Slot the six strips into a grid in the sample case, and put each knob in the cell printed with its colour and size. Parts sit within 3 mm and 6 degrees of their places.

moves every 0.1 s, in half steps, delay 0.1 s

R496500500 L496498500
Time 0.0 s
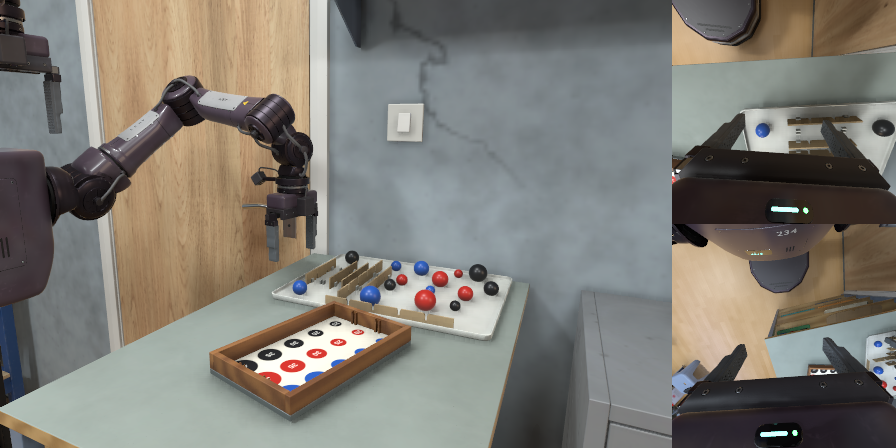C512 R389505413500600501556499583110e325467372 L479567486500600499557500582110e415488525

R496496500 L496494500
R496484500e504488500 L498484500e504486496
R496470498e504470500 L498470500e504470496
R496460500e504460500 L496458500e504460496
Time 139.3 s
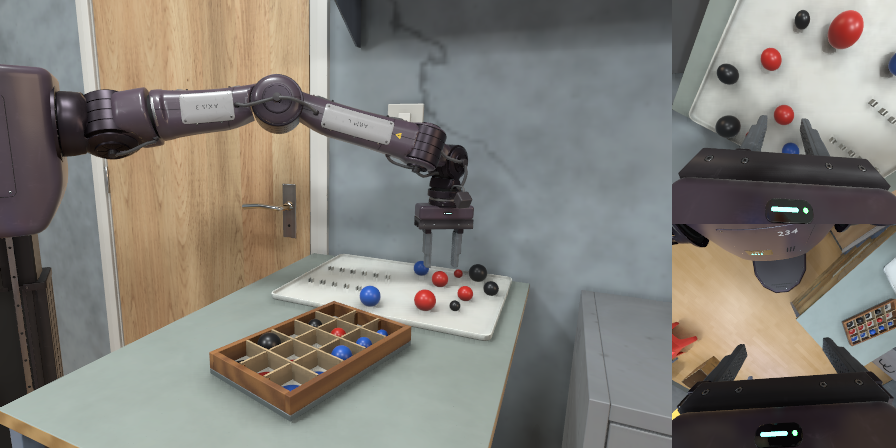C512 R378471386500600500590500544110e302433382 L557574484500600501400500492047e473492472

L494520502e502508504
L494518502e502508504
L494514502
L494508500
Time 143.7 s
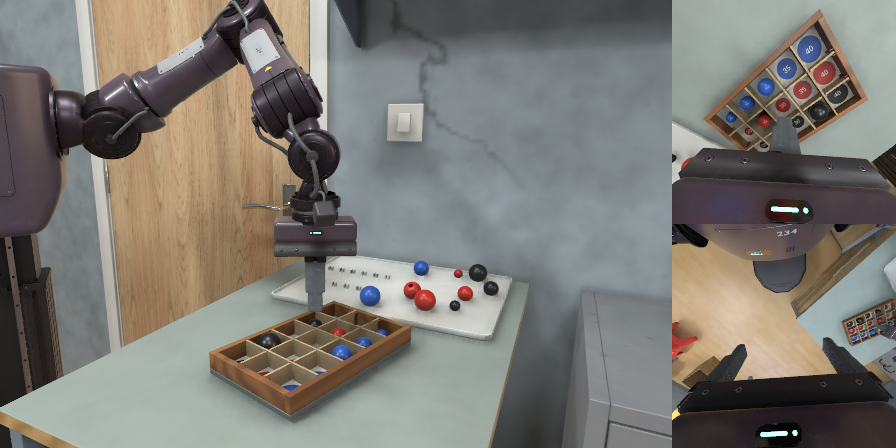C512 R378471386500600500590500544110e302433382 L491566403500600501400500492000e463461464

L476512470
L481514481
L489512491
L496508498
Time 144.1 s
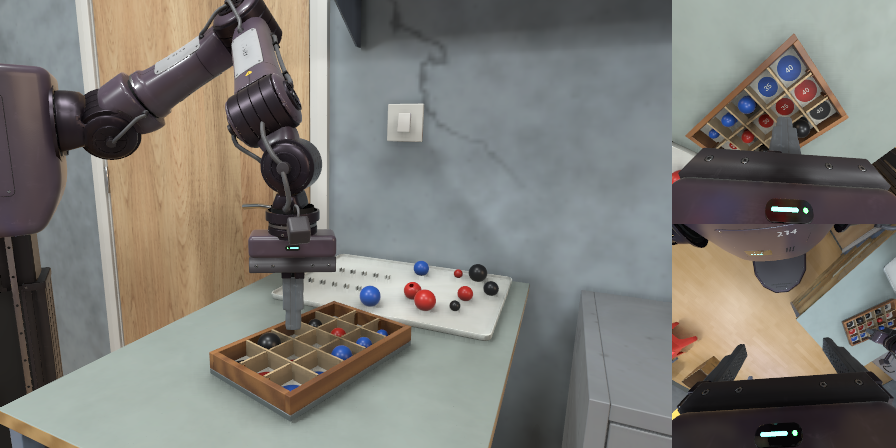C512 R378471386500600500590500544110e302433382 L486569397500600501400500492000e463462459

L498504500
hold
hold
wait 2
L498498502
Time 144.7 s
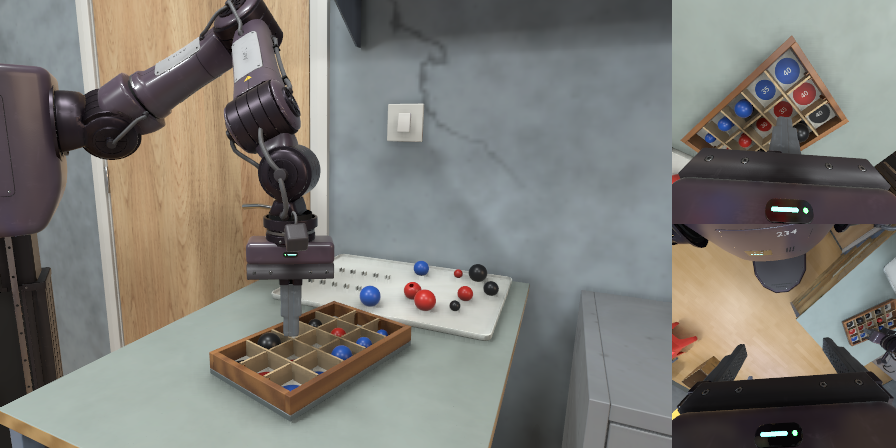C512 R378471386500600500590500544110e302433382 L486570397500600501400500492000e463462459

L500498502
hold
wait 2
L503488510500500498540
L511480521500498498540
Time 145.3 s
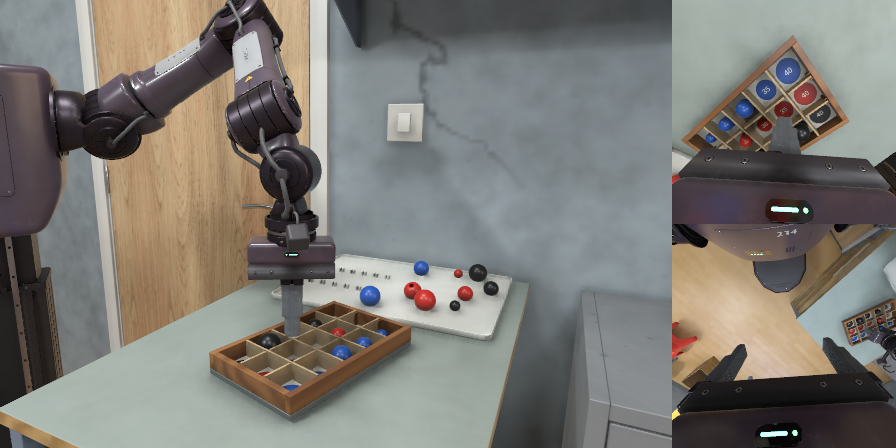C512 R378471386500600500590500544110e302433382 L487570397500600501400500493000e463462460

L522482536500496500540
L535488550500494500540
L546492565500492500540
L553496578500490500537
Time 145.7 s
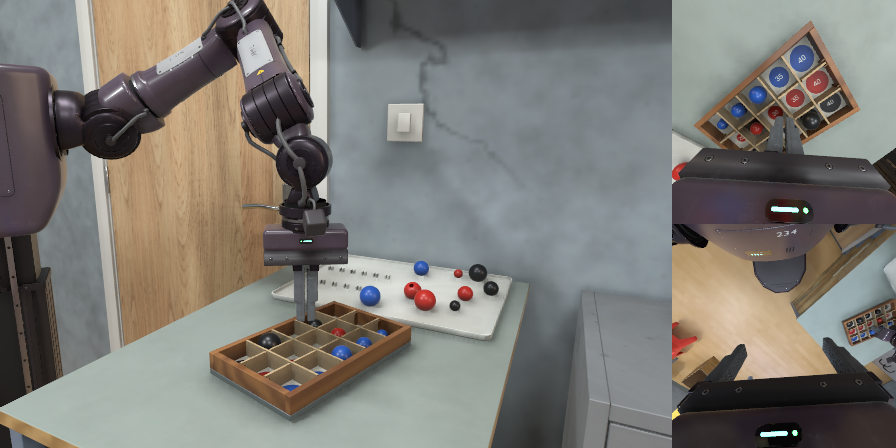C512 R378471386500600501590499544110e302433382 L494567406500600501401500489017e463462468

L556498584500490500500
L558498586500490500500
L558498584502490500500
L558498584502490498500
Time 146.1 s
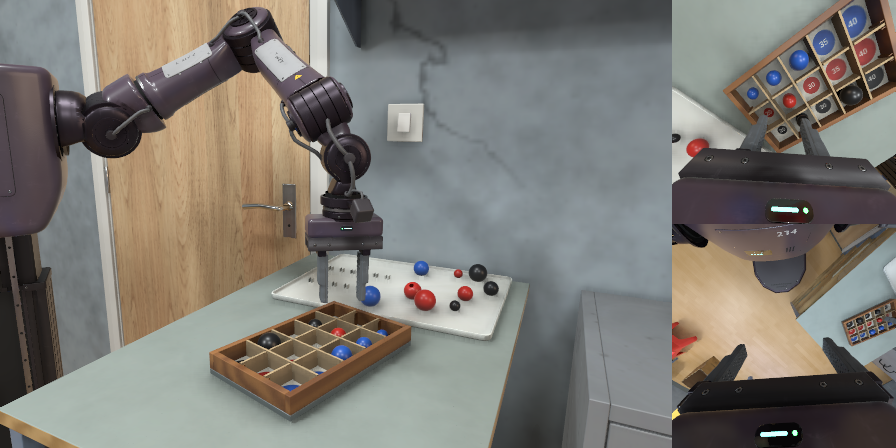C512 R378471387500600500590500544110e302433382 L509567426499600501402499480047e463464477

L558498584500490498500
L560498584500490500500
L560498584500490500500
L556500584502488498500
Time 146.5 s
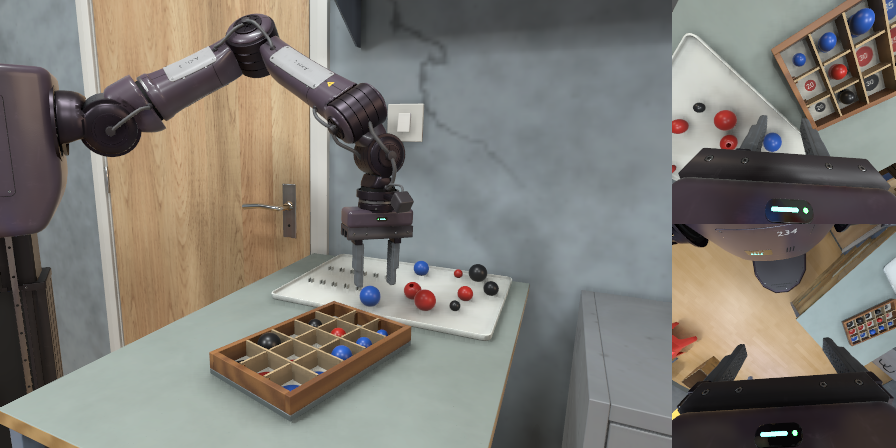C512 R378471386500600500590499544110e302433382 L524567445499600500404499473047e463466481

L553500578502490498500
L549502572500492500500
L540506559500492500500
L531508546500494498500
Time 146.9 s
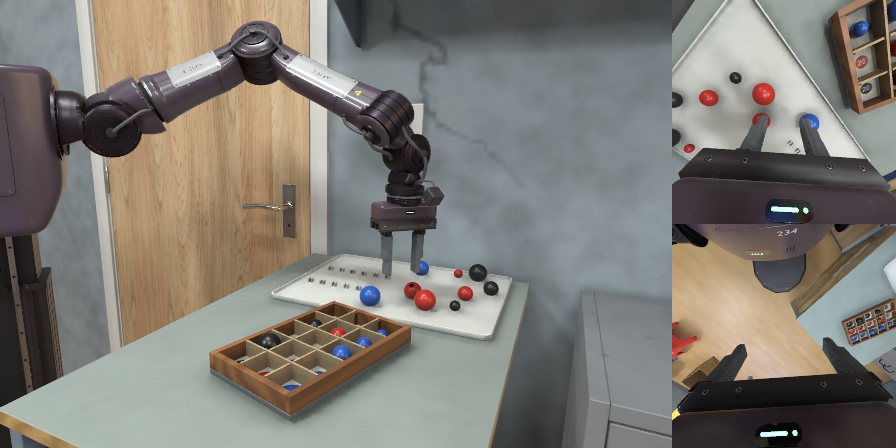C512 R378471386500600500590499544110e302433382 L535568459499600501406499466047e465470480

L520512531500496498500
L511514521
L503512512
L498510504500498498500
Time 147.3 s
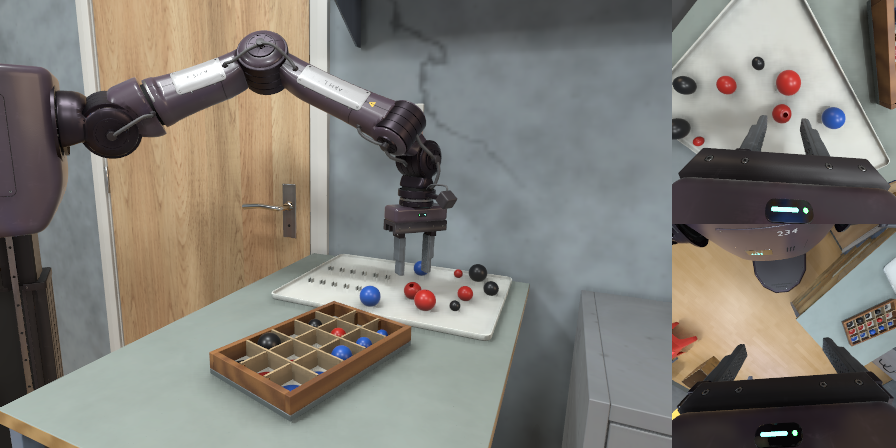C512 R378471386500600500590500544110e302433382 L539571465499600501407500464047e467473479

L496504502
L496498502500500500500
hold
hold
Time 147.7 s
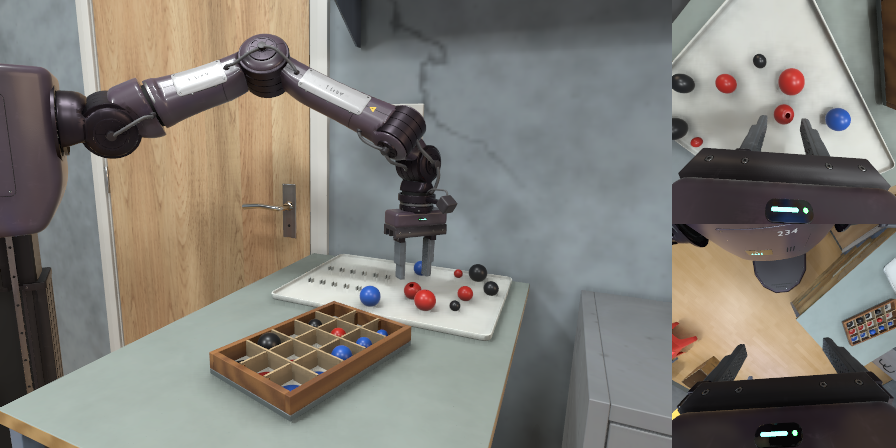C512 R378471386500600500590500544110e302433382 L539572465500600501407500463047e467474479

L496496502492498495500
L496496502482498493500
L496496500475498490500
L496496502473496486500e474498560
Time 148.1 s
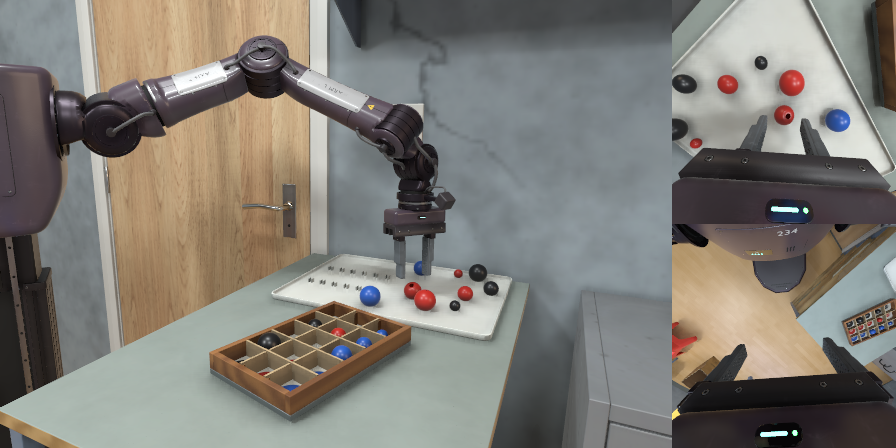C512 R378471386500600501590500544110e302433382 L539572465503600492407500462047e464474489

L496496500469496486500e470492554
L496494500467496486500
L496494500467494484500
L498494500467494484500
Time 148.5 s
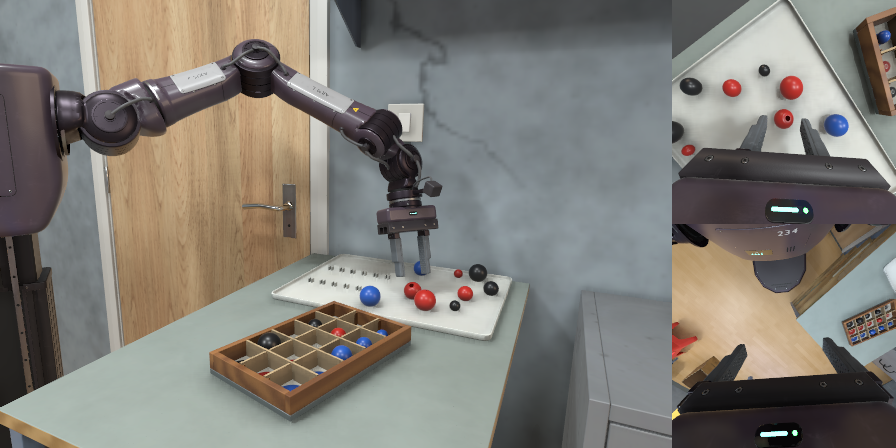C512 R378471386500600501590499544110e302433382 L539571465514594468409500459047e457474502

L498494500467496484500
L496496500467496484500
L498496500467496484500
L498494500467496484500
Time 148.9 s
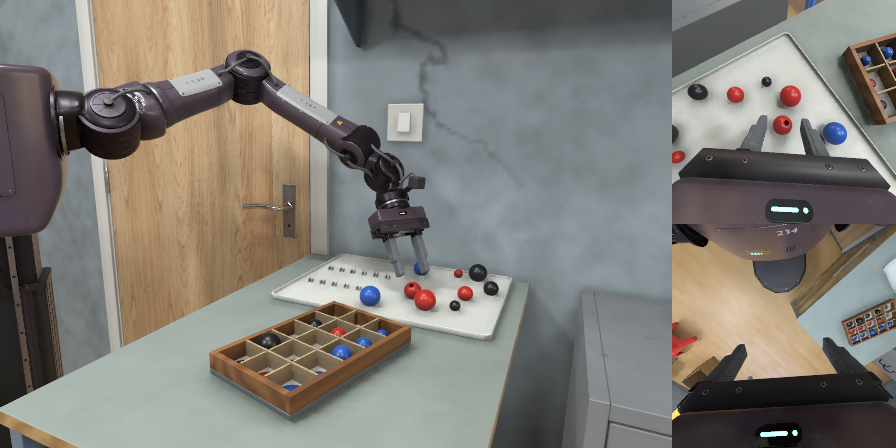C512 R378471386500600501590500544110e302433382 L539571465528578444411500455047e450478513

L498494500473496484500
L498496502479496489500
L496498500486498493500
hold
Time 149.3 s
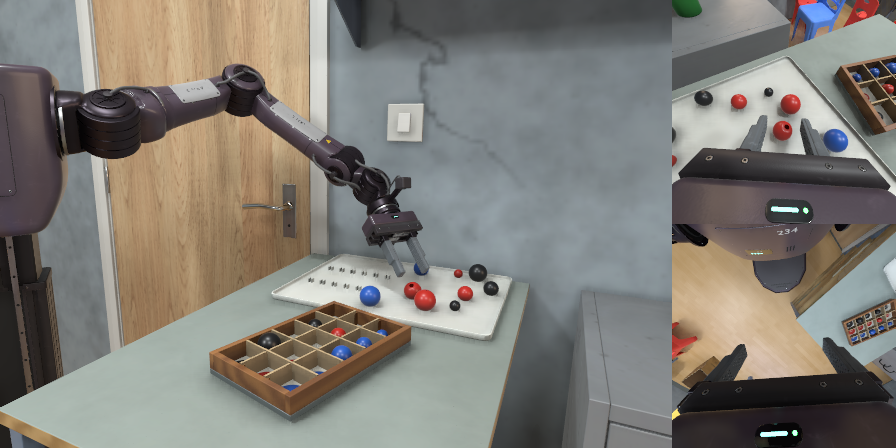C512 R378471386500600500590500544110e302433382 L539570465535566434412500453047e447484518

hold
L498508502
L498518502
L498524502
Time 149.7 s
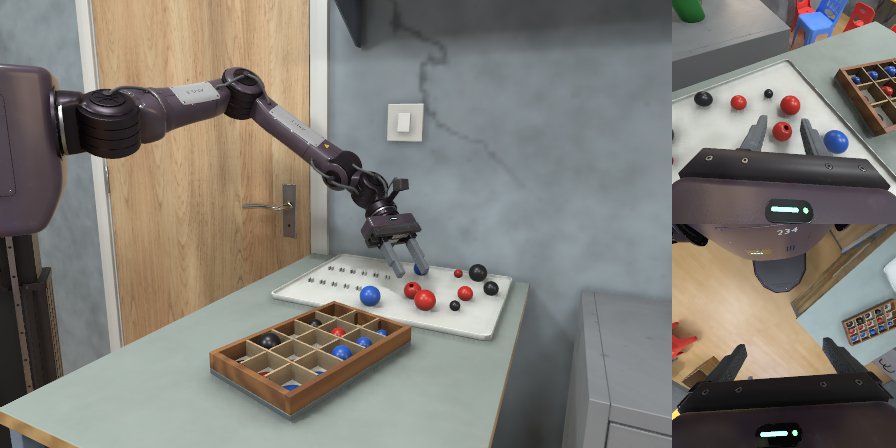C512 R378471386500600501590499544110e302433382 L539572465536565433412500453047e447485518

L498526502
L498524500
L498520502
L496512504
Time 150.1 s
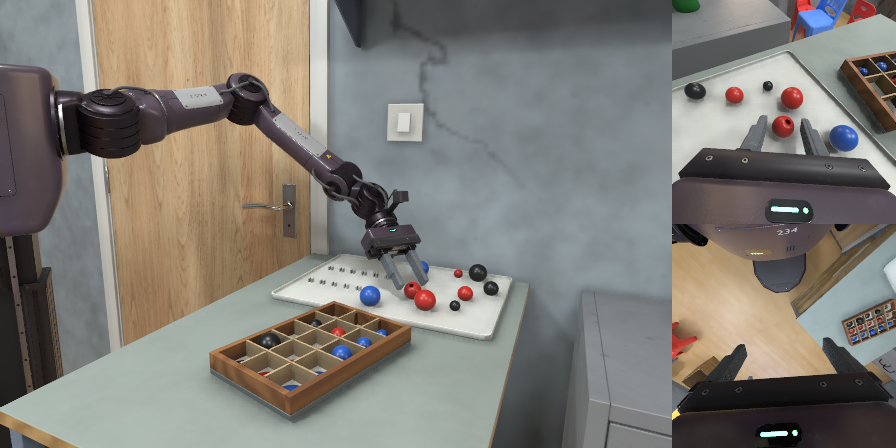C512 R378471386500600500590500544110e302433382 L539579465536565433412500453047e449488517

L496506500
hold
hold
L498498502500500500460
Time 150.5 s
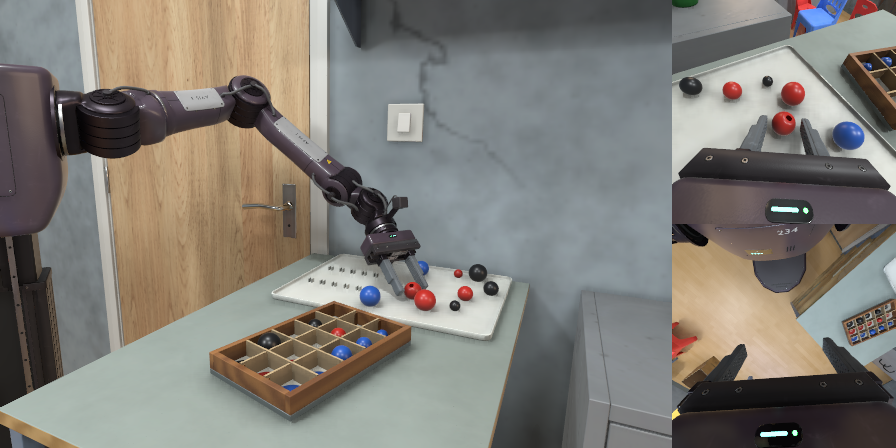C512 R378471386500600500590500544110e302433382 L539580465536565433412500453047e450488517

L498498502500500500460
L498498502500500500460
hold
L496496500500500500467
hold
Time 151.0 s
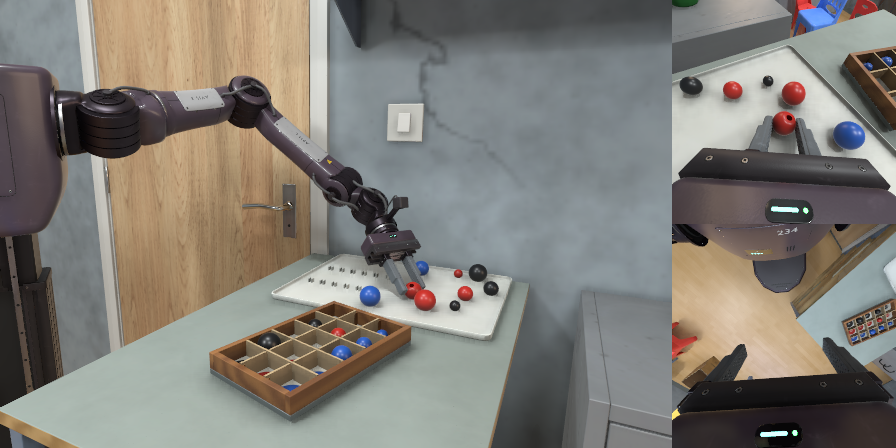C512 R378471386500600500590500544110e302433382 L539580465536565433412500453032e450488516

hold
L498498502
hold
hold
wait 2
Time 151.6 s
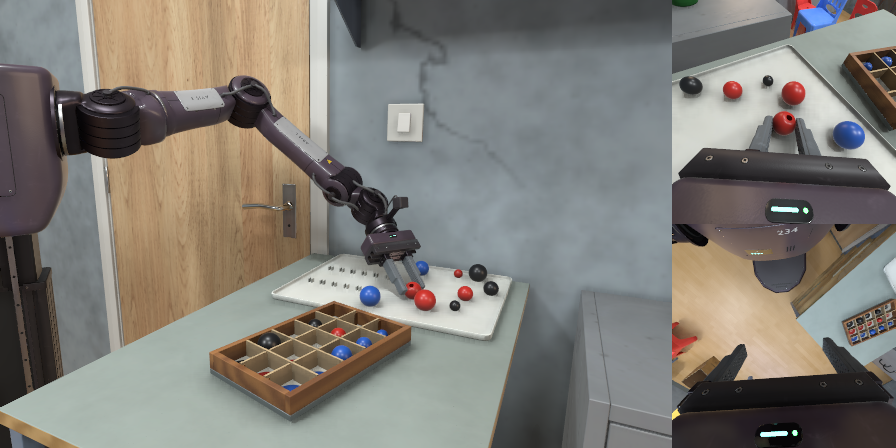C512 R378471386500600500590500544110e302433382 L539580466536565433412500453032e450488516

L498482500
L496468500
L494458502
L496452502
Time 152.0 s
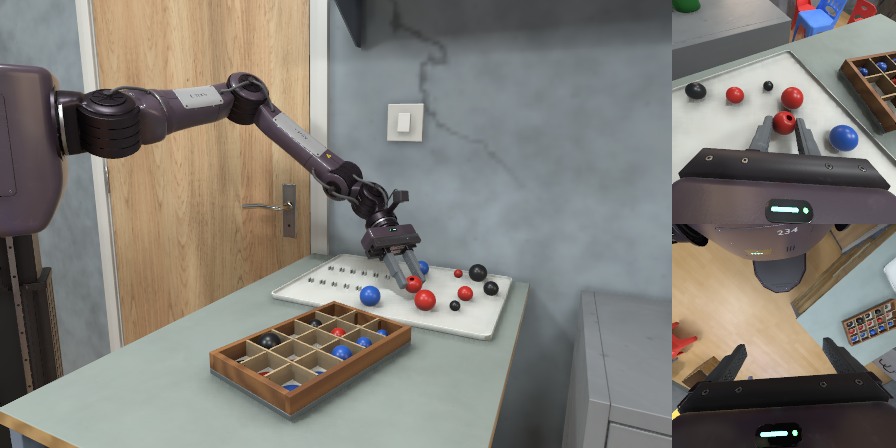C512 R378471386500600500590500544110e302433382 L539574465536565433412500453032e448485517

L496456500
L498464500e487492507
L498476500e492498505
L498484502
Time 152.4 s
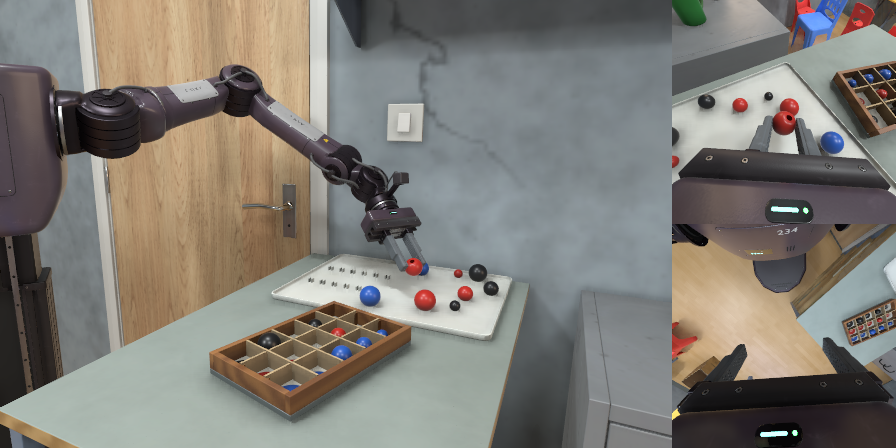C512 R378471386500600500590500544110e302433382 L539567465536565433412500453032e445482519

L494492504504498500500
L490494503508496505500
L481496507513494509500
L477498508519492509500
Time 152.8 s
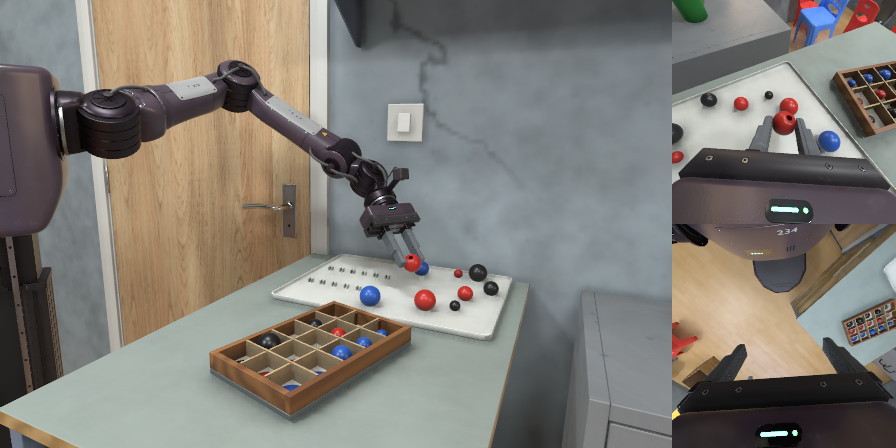C512 R378471386500600500590500544110e302433382 L537566466535570438413500450032e444478518

L475498510523492514500
L471496514527490518500
L467498516531488520500
L467498516531486522500
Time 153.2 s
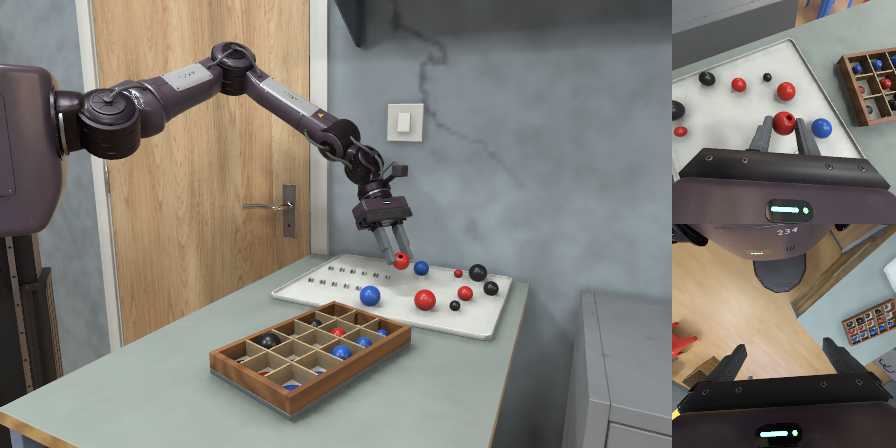C512 R378471386500600500590500544110e302433382 L532566469530585457417500444032e444468514

L465496516530486524500
L465496516530486524500
L465496516530486526500
L465496516530486526500
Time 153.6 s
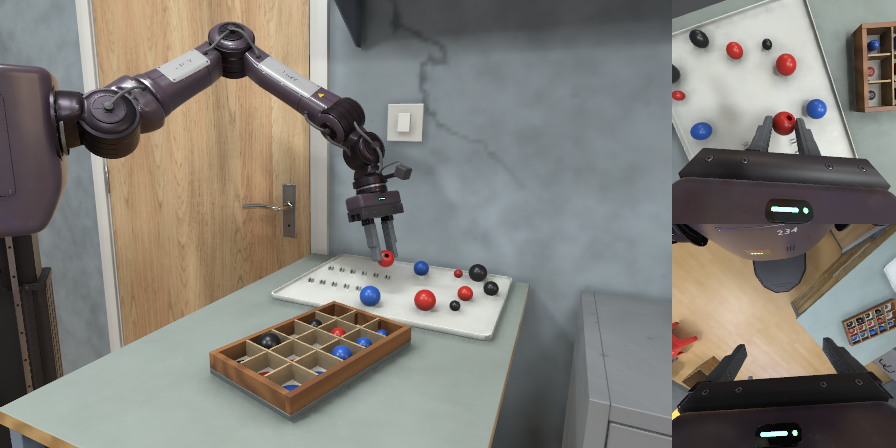C512 R378471386500600500590500544110e302433382 L524565472516597482424500435032e447461505

L465498516528486526500
L465498516528486528500
L465496516528486530500
L465498516526488530500
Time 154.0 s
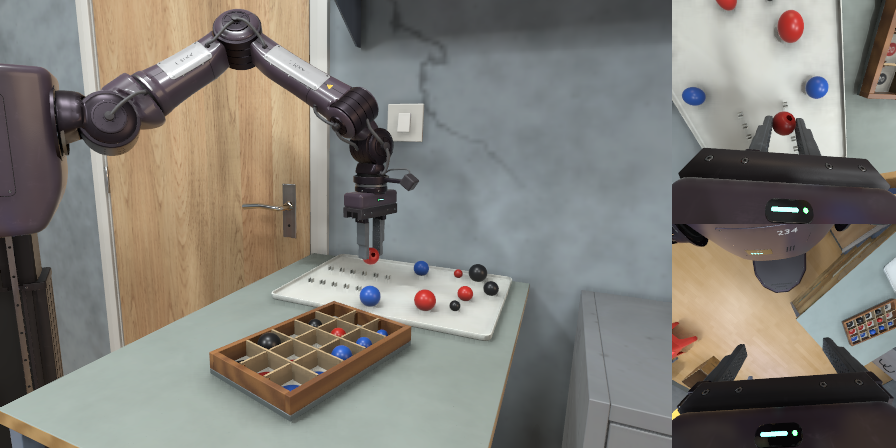C512 R378471386500600500590500544110e302433382 L517565476495600505432500427032e454459493

L465498516524488530500
L465496516524486530500
L465496516524486532500
L463496515524486532500
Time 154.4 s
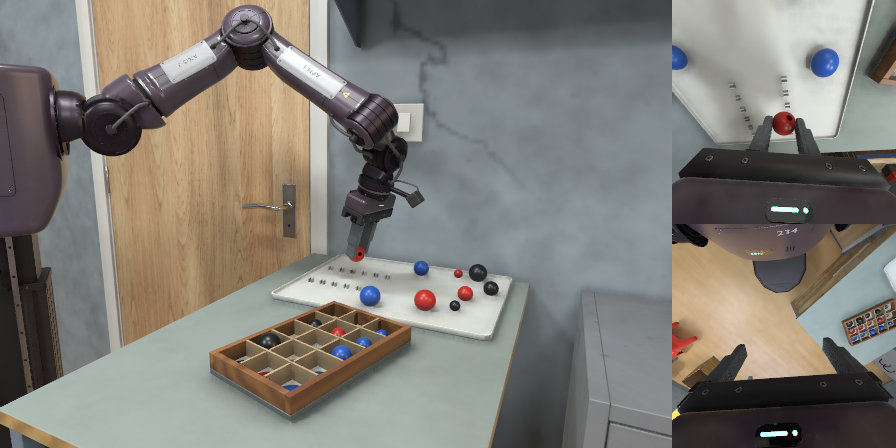C512 R378471386500600500590500544110e302433382 L510565479471593522440500420032e462462477

L463496517522488532500
L465496518520488533500
L467498516520486531500
L467500514518488529500
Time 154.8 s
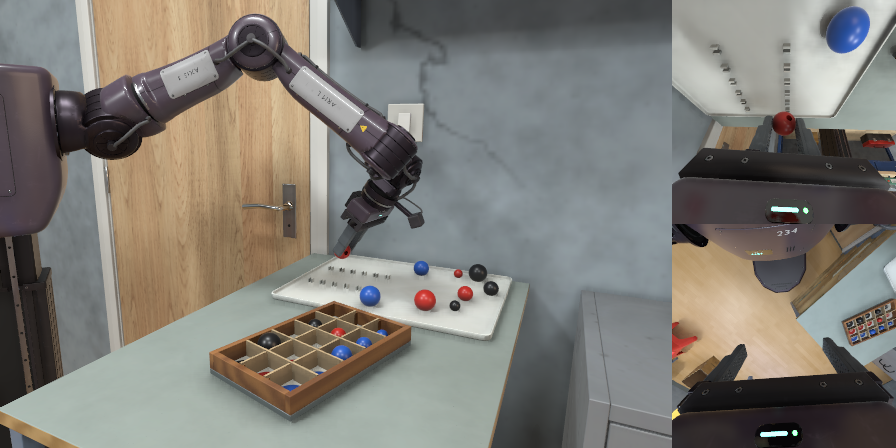C512 R378471386500600500590500544110e302433382 L504564482447579532448500414032e468472456

L471498512514490525500
L475496510511492521500e504546448
L479496509507494515500e502532466
L485498509505496510500e501528480
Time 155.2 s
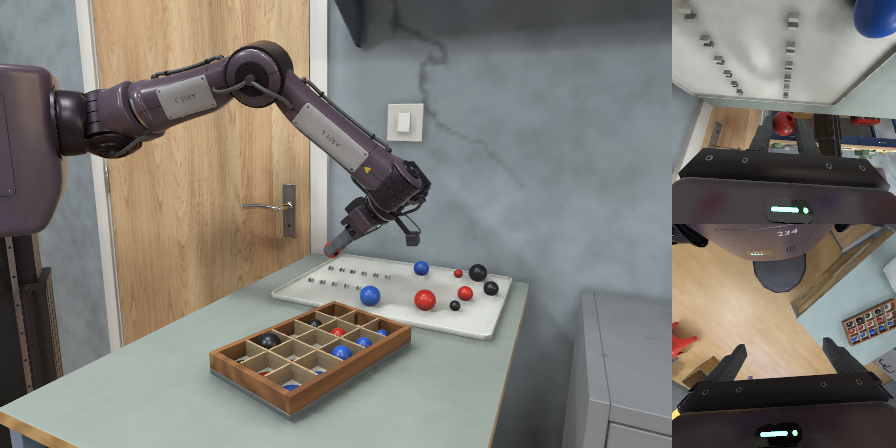C512 R378471386500600500590500544110e302433382 L499564484433566535454500411032e469482444

L492510505e502520494
L496524502e504514506
L498534500e505510510
L498538502e505510512
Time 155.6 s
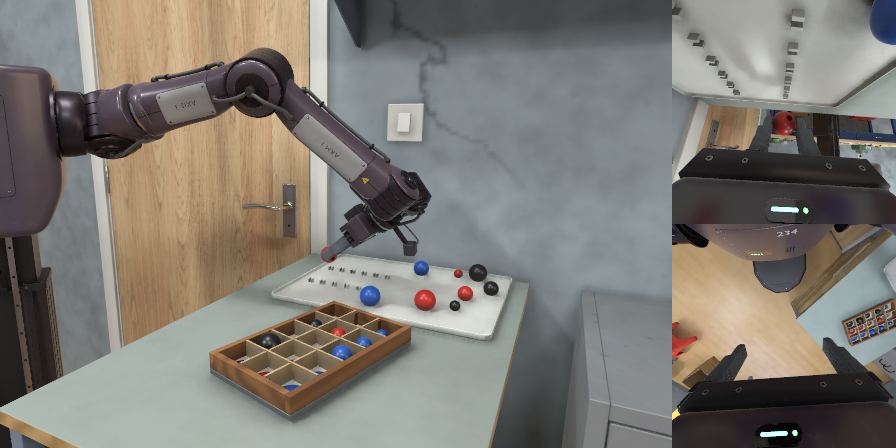C512 R378471386500600500590500544110e302433382 L498570484431563535455499411032e470484444

L496534502e505510510
L496528502e503506508
L496518502e502502506
L496508500e502504502
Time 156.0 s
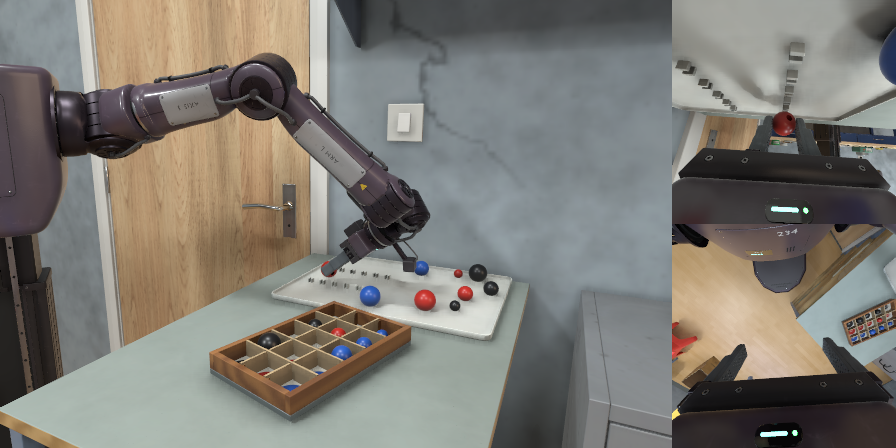C512 R378471386500600500590500544110e302433382 L498576485431563535455500411032e471485447

L498502500e502504500
Le502508498
hold
hold
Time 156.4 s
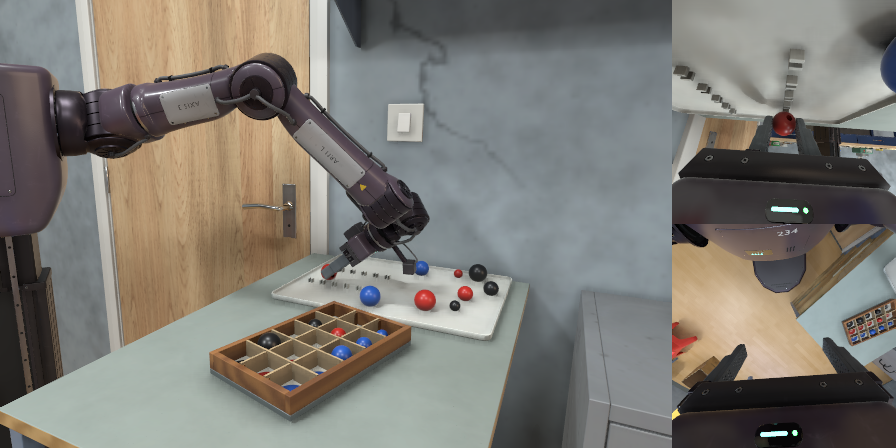C512 R378471386500600500590500544110e302433382 L498577485431564535455500411032e471485447

L496502500e500502498
L496504500e500504500
L496504502e502506500
L496502502500500500514e502504498
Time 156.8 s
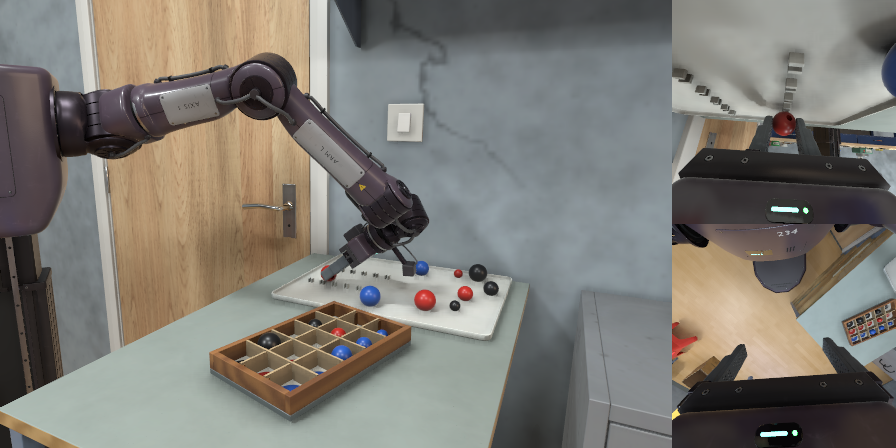C512 R378471386500600500590499544110e302433382 L498578485431564535455500411032e471485447

L496500500500500500509e500504498
Le502508498
hold
hold
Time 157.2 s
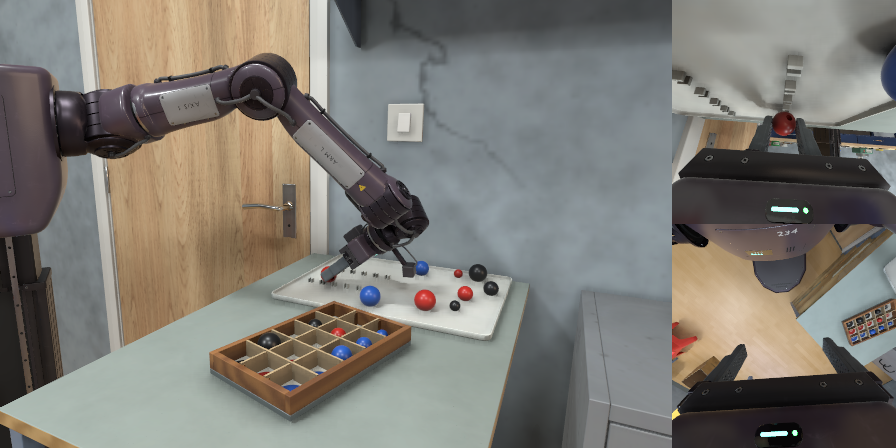C512 R378471386500600500590500544110e302433382 L498578484431564535455500411041e471485447

hold
hold
hold
L498488502
L498476502
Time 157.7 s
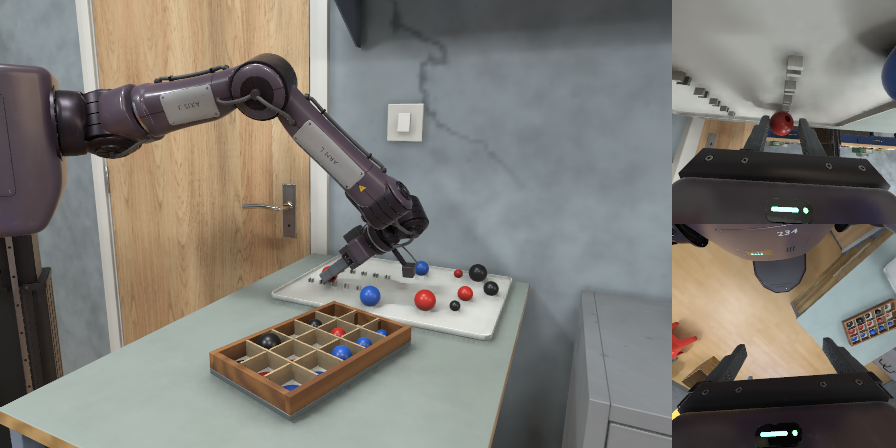C512 R378471386500600500590500544110e302433382 L498577485431564535455500411041e471485447

L498474502
L498476500
L496482500
L496488502500500500506
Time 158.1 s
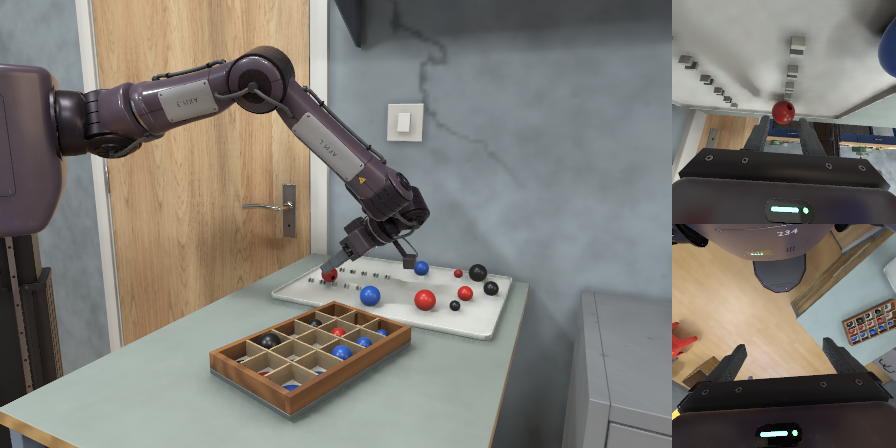C512 R378471386500600500590500544110e302433382 L498573484431564535455500411041e470482446

L498494502497500492500
L498496502493500483500
L496496502488498475500
L496494502484500469500
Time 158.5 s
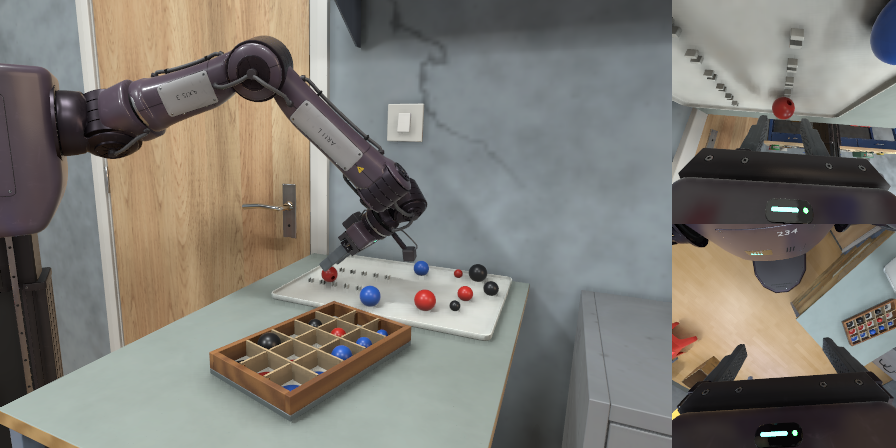C512 R378471386500600501590500544110e302433382 L498572485439573530455500411047e468473453

L496494502484500467500e469428566
L496496502484500467500
L498496500484500467500
L498496498484500467500
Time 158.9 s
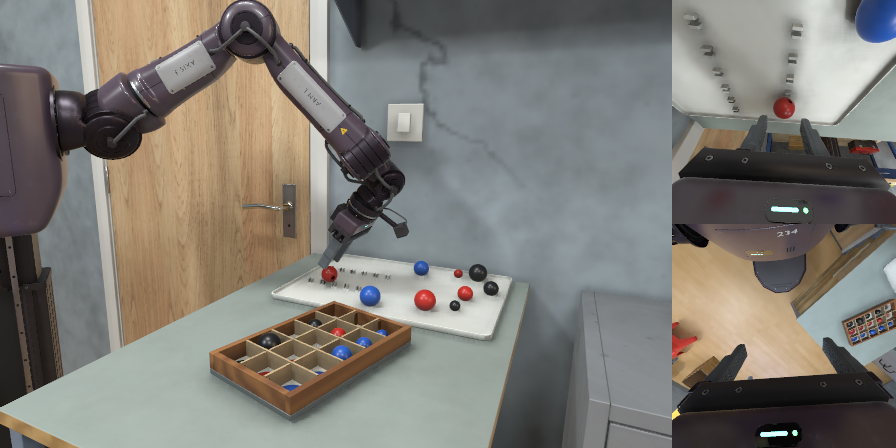C512 R378471386500600501590500544110e302433382 L498572485457588521455500411047e460457469

L498496500484500467500
L498496500484500467500
L498494500484500467500
L498496500484500469500
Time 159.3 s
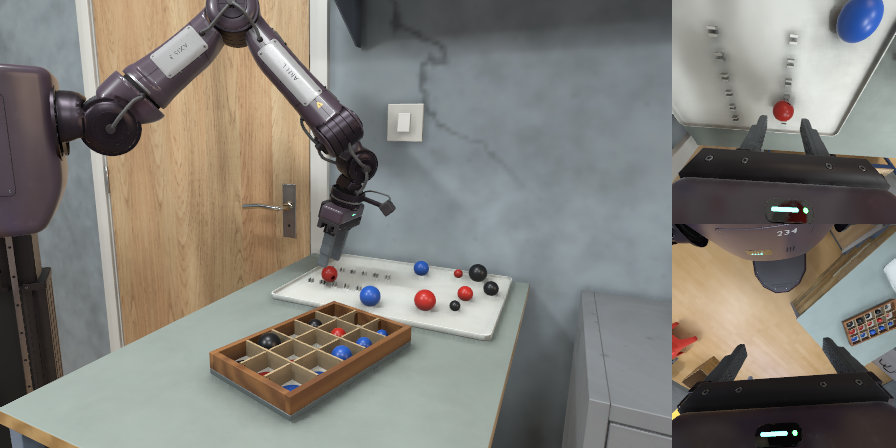C512 R378471386500600501590500544110e302433382 L498571485481598510455500411047e449449484

L498496500488500475500
L498496500491500479500
L498498500495500488500
hold
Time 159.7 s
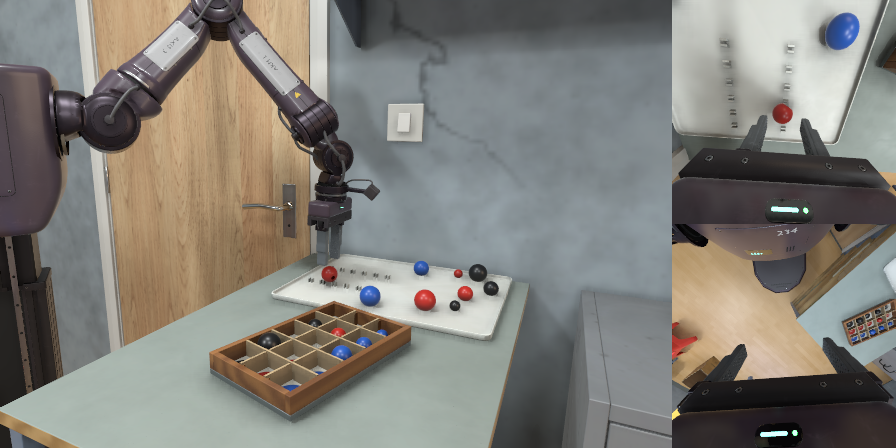C512 R378471386500600500590500544110e302433382 L498571485499600501455500411047e442446491

L498498502
hold
hold
L498496502496506494500
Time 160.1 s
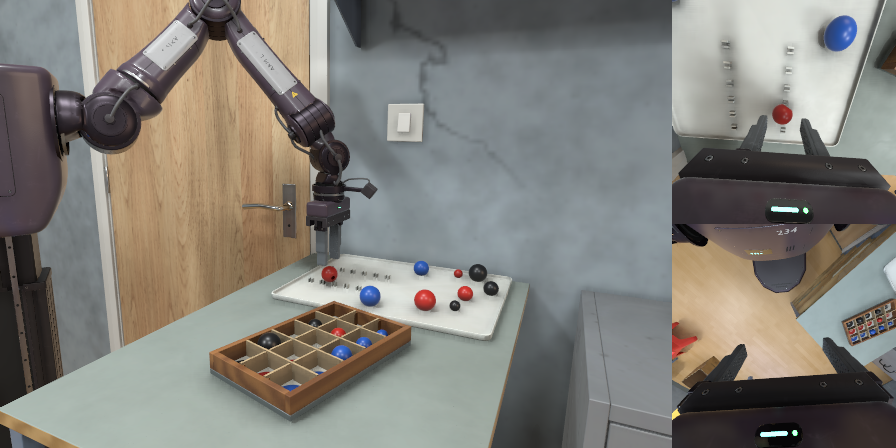C512 R378471386500600500590500544110e302433382 L498571485499600501455500411047e442446491

L498496502493514487500
L498496502491520483500
L498496502487524481500
L498496502485526479500
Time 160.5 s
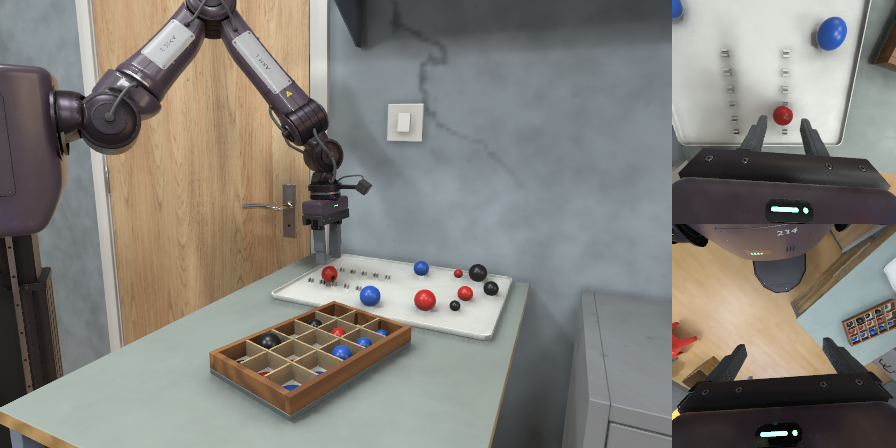C512 R378471386500600500590500544110e302433382 L498570485509599494445500417047e437445495

L498496502485526479500
L498496502483526481500
L498494502481526481500
L498496502481526483500
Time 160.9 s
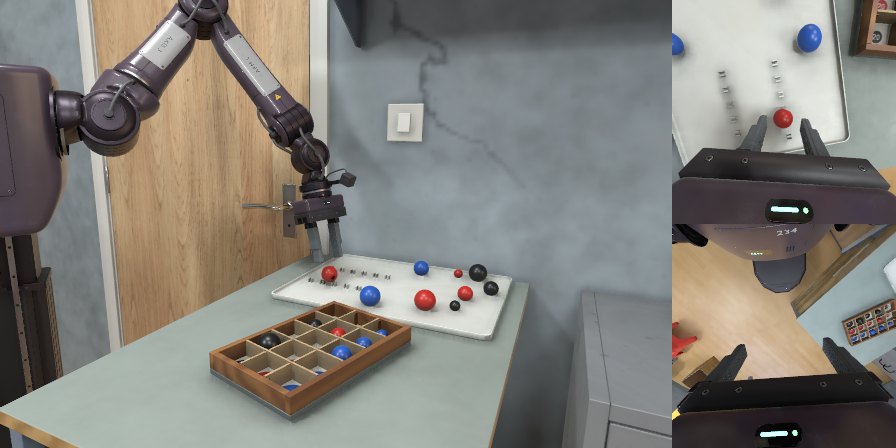C512 R378471386500600501590500544110e302433382 L498570485521595479429500430047e431445502

L498496502481526483500
L498496500479526485500
L498496500479524487500
L498496502483520489500
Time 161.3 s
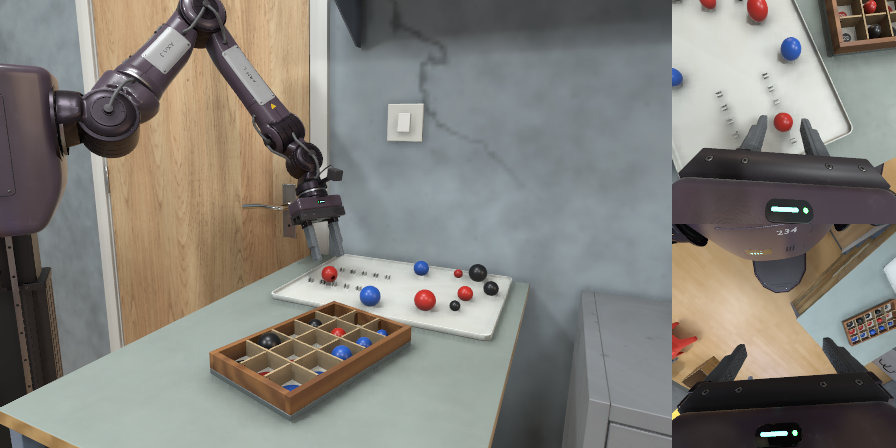C512 R378471386500600501590500544110e302433382 L498569485526586457415500447047e429450509

L498496504487516491500
L498496502492508495500
L498498500
hold
